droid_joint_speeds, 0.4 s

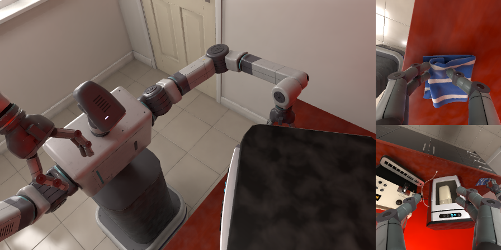R joints 167 46 -64 108 135 -115 -25, 340 -160 1362, 47 17 -87, -34 94 0, 69, tips 0 -44 146, 12 43 146, -12 43 147. L joints 133 83 -104 92 -88 97 26, 551 506 937, 8 2 -100, 95 29 8, 31, tips 0 25 145, 12 -23 147, -12 -23 147. Torso joints 127. Camera 763 -191 1868, -46 42 -78, 75 65 -9

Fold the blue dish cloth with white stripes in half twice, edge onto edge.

[0.00, 0.00, 0.00, 0.00, 0.00, 0.00, 0.00, 0.45, 0.000, 0.000, 0.000, 0.000, 0.000, 0.000, 0.000, 0.000, 0.000, -0.03, 0.01, -0.01, 0.02, -0.02, -0.04, 0.01, 0.75, 0.000, 0.000, 0.000, 0.000, 0.000, 0.000, 0.000, 0.000, 0.000, 0.000]
